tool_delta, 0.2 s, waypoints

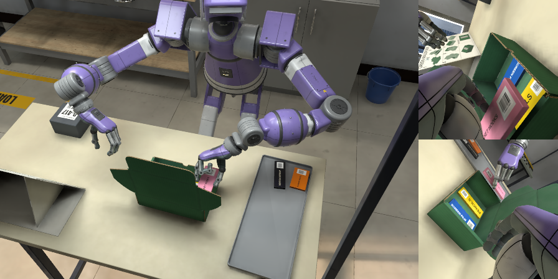R -357 926 812, -11 94 -33, 95 0 -30, 43, tips 15 18 124, 21 75 125, 4 76 125, -12 76 122. L -25 996 724, -20 82 -54, 95 3 -31, 29, tips 13 -17 124, 15 -77 125, 7 -45 63, -11 -43 56. Base. Camera 1916, -1 74 67, 100 2 0

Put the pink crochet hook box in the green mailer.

R500500500500500500501t500501500i500500500m500500501r500500500 L501458508500499499485t500491499i501509499m500501501r500500500 B500500500
